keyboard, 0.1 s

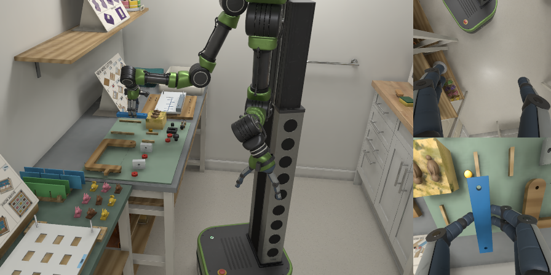R -351 826 1850, 0 100 -3, -12 -3 -99, 24, tips 0 -21 144, 12 20 146, -12 21 146. L 204 781 1128, -1 100 6, 88 4 -47, 126, tips 0 75 145, 12 -74 147, -12 -74 147. Base. Camera 949, 1 46 89, 100 -3 0

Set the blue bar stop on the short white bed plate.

R> d7 r3 w22 x15
